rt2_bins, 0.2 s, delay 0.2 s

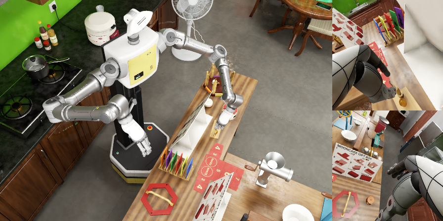R 558 -400 643, 0 0 -100, 100 0 0, 104, tips 9 -10 133, 25 112 135, 6 113 135, -11 113 131. L 574 251 142, -20 -6 -98, -32 95 0, 16, tips 15 -28 134, 17 -73 135, 7 -47 80, -11 -43 71. Base. Camera 1173 -842 1898, -42 42 -80, 70 72 1

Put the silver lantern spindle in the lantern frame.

0 128 128 128 128 128 128 0 128 128 128 128 128 128 128 128 128 128 128 128 128 129 111 128 128 128 207 128 128 128 128 128 128 128 128 128 128 128 128 128 128 128
